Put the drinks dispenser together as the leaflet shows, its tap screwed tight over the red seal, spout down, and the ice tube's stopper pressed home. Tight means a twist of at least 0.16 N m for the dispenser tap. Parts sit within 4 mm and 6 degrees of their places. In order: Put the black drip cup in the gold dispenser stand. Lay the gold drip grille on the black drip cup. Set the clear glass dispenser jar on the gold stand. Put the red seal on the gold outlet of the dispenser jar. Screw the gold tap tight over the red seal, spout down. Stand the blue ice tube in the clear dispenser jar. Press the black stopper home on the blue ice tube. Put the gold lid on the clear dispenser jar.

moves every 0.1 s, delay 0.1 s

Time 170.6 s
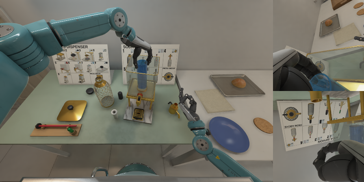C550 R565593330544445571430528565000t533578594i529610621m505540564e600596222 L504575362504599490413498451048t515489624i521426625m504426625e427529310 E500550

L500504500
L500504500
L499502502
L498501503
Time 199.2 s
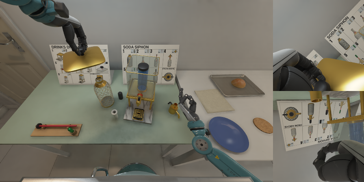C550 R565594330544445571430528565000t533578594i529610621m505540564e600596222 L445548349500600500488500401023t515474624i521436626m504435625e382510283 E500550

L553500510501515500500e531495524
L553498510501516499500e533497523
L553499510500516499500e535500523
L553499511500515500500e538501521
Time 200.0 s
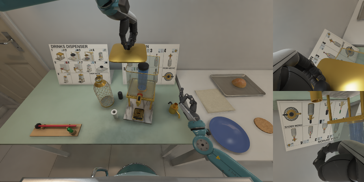C550 R565593330544445571430528565000t533578594i529610621m505540564e600596222 L491547357499600501445501417023t515474624i521436626m504435625e414508302 E500550

L530518506500508500500
L515522504500504500500
L504521501
L501516499501501499500
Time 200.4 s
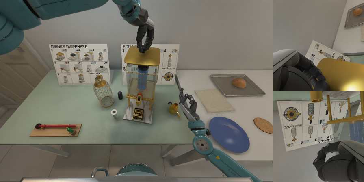C550 R565593330544445571430528565000t533578594i529610621m505540564e600596222 L504553360500600501434500425023t515474624i521436626m504435625e425513306 E500550

L500508500
hold
L499499500
hold
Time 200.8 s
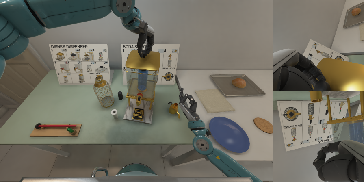C550 R565593330544445571430528565000t533578594i529610621m505540564e600596222 L505558360501600502433502426023t515474624i521436626m504435625e424515307 E500550

hold
L500500498
L500502497500501500500
L500503497
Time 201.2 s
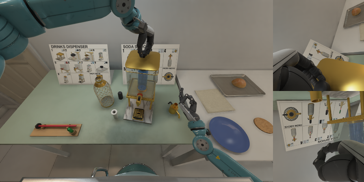C550 R565593330544445571430528565000t533578594i529610621m505540564e600596222 L505558359501600502433502426023t515474624i521436626m504435625e424515306 E500550

L500504498
L500504498499500500500
L500504498
L500504499
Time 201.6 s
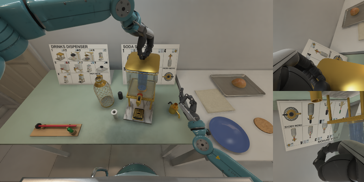C550 R565593330544445571430528565000t533578594i529610621m505540564e600596222 L505560358501600501433501426023t515474624i521436626m504435625e423516307 E500550

L500505499
L500505499
L500506499
L500499500
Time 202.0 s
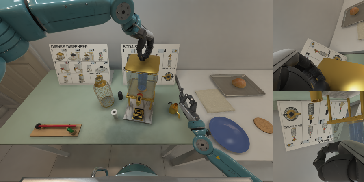C550 R565593330544445571430528565000t533578594i529610621m505540564e600596222 L505561358501600501433501426023t515473624i521436626m504435625e423517307 E500550

L500498499
Lt503482495
hold
hold
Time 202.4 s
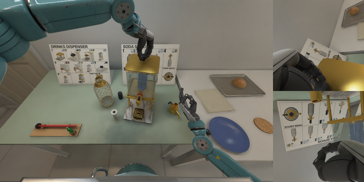C550 R565593330544445571430528565000t533578594i529610621m505540564e600596222 L505561358501600501433501426023t515473624i521435626m504434625e423517307 E500550

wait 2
L500501499502500500500
L500502498504500500500
L500504498504500500500
L499505498
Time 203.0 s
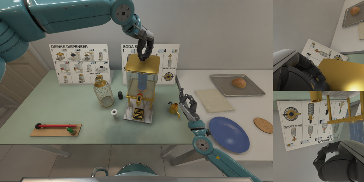C550 R565593330544445571430528565000t533578594i529610621m505540564e600596222 L505562358501600504433503426023t515473624i521435626m504434625e422517307 E500550

L499505498
hold
L500505499
hold
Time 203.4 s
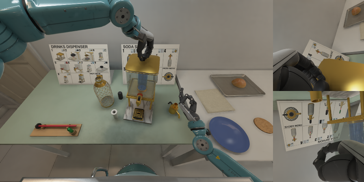C550 R565593330544445571430528565000t533578594i529610621m505540564e600596222 L505562358501600506433505426023t515473624i521435626m504434626e422517307 E500550

L500499500
hold
hold
hold
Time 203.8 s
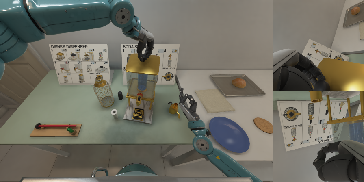C550 R565593330544445571430528565000t533578594i529610621m505540564e600596222 L505562358501600505432504426025t515475624i522434626m504434626e422517307 E500550

hold
L500499500
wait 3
L500500500t502490497i499509497m500505498
Lt500498500i500501500m500501500
Lt500501500i500499500m500499500
Lt500501500i500498500m500498500
Lt500501500i500498500m500498500
Lt500502500i500498500m500497500
Lt500507500i500492500m500493500
Lt500511500i500488500m500489500
Lt500508500
hold
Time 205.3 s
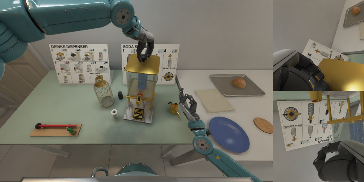C550 R565593330544445571430528565000t533578594i529610621m505540564e600596222 L505562358501600505433504426041t515482624i522425626m504425626e422517307 E500550

Li499499499
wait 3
L500499499
L499497499
L499488500
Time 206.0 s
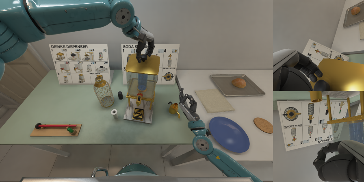C550 R565593330544445571430528565000t533578594i529610621m505540564e600596222 L505562358501600505433504426050t515486624i521421625m504420626e422517307 E500550

L499478500
L497471499502500500500
L490470499505500500500
L475479499512500500500
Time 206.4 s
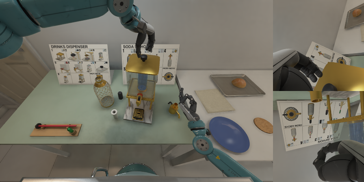C550 R565593330544445571430528565000t533578594i529610621m505540564e600596222 L504554358501600506433505426050t515486624i521421625m504420626e422514306 E500550

L461491498518500500500e455493484
L453498498520500500500
L454501497520500500500
L464502497517500501500
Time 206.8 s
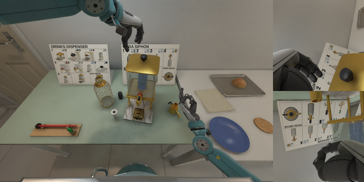C550 R565593330544445571430528565000t533578594i529610621m505540564e600596222 L489548359501596529433523430050t515486624i521421625m504420626e405511300 E500550

L475502498512500501500
L487500499506500500500
hold
hold
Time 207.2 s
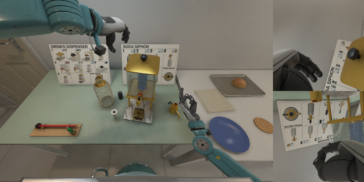C550 R565593330544445571430528565000t533578594i529610621m505540564e600596222 L478548358501588547433536435050t515486624i521421625m504420626e392515294 E500550

hold
hold
hold
hold
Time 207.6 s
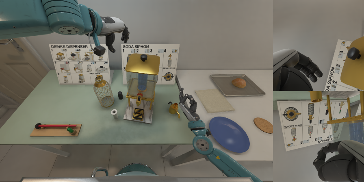C550 R565593330544445571430528565000t533578594i529610621m505540564e600596222 L478548358501588547433536435050t515486624i521421625m504420626e392515294 E500550

hold
hold
hold
hold
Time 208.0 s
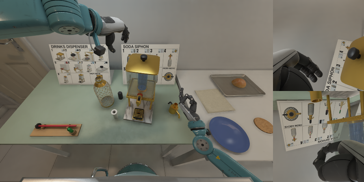C550 R565593330544445571430528565000t533578594i529610621m505540564e600596222 L478548358501588547433535435050t515486624i521421625m504420626e392515294 E500550

hold
hold
hold
hold
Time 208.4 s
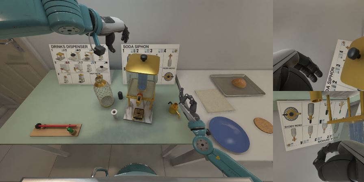C550 R565593330544445571430528565000t533578594i529610621m505540564e600596222 L478548358501588547433535435050t515486624i521421625m504420626e392515294 E500550

done
